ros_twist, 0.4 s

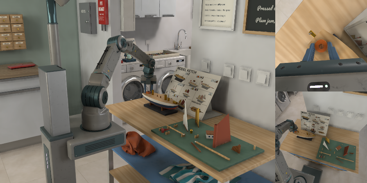R 629 322 101, 12 17 -98, 78 -63 -2, 35. Camera -511 -1269 671, 53 80 -28, 84 -55 0

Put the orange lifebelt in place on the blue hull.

twist: {linear: {x: 0.000, y: 0.000, z: 0.003}, angular: {x: 0.00, y: -0.01, z: 0.00}}
gripper: {position: 0.050}
